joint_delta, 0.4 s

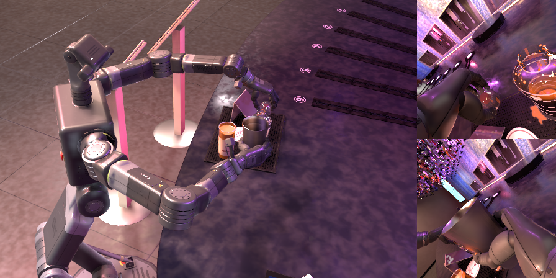R joints 101 63 -118 111 -41 -20 -145, 553 -164 1188, 35 92 -16, 94 -35 5, 65, tips 17 7 124, 20 88 125, 3 87 125, -13 86 122, -28 84 109. L joints 91 17 -81 56 72 -52 18, 701 62 1153, 17 -7 -98, -90 40 -19, 39, tips 15 -21 124, 21 -74 126, 4 -75 126, -12 -67 122, -27 -69 109. Torso joints 391. Camera -56 -1394 2239, 27 75 -61, 95 -31 3

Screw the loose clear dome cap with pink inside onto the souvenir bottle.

R601378437576706307393485t501546489i500473497m500486498r501494499l500497500 L615471486474469374646485t503462486i499525493m501516495r500500500l500500500 T501
